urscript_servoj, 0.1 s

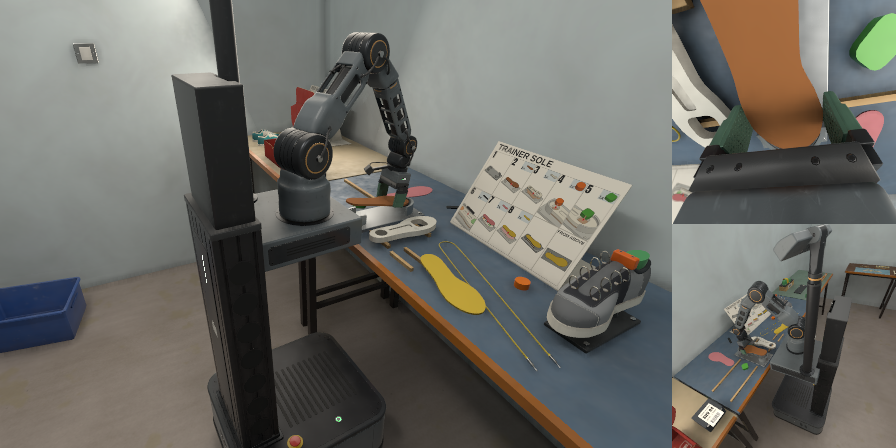R joints -13 38 114 5 39 12, 429 92 67, -18 1 -98, 6 100 0, 87. Torso joints 519. Base. Camera -367 -874 599, 46 76 -45, 86 -51 1
servoj([-0.2192, 0.6547, 1.9872, 0.0836, 0.6723, 0.2074])
rq_move(20)
set_torso([0.519])
set_base([0.000, 0.000, 0.0000])

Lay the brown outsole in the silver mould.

servoj([-0.2191, 0.7053, 1.9717, 0.0884, 0.6377, 0.2015])
rq_move(47)
set_base([0.000, 0.000, -0.0005])
